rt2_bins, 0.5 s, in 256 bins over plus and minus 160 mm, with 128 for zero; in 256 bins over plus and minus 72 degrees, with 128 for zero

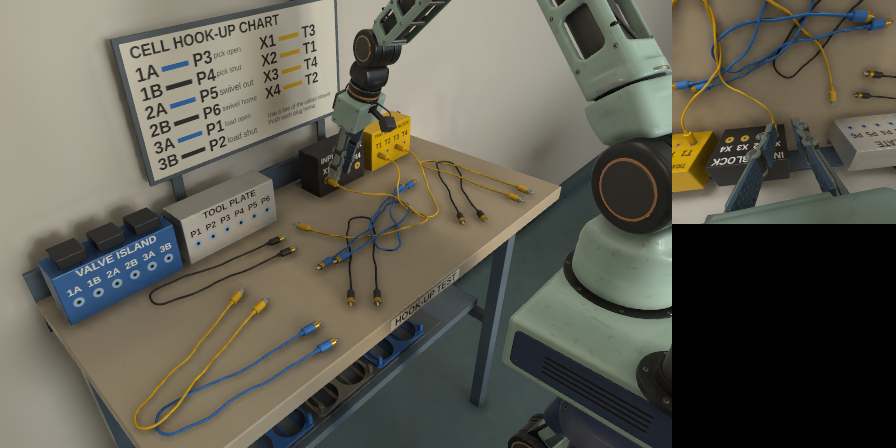R 637 -77 105, 31 7 -95, -20 98 1, 28. Base. Camera -90 613 620, 61 -56 -55, -69 -72 -4

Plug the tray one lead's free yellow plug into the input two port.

0 117 209 115 128 127 138 203 128 128 128
